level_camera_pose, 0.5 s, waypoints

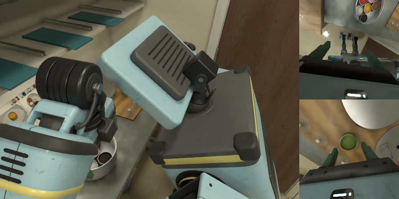R -101 647 936, 0 100 0, -69 0 73, 72. L -95 376 290, 6 98 20, 32 -21 92, 110. Base. Camera 1582, 2 63 78, 100 -4 0
R475662484500600500431500573072 L476594322506598520532479592110 B500500500

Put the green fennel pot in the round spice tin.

R474667483500600500431500573072
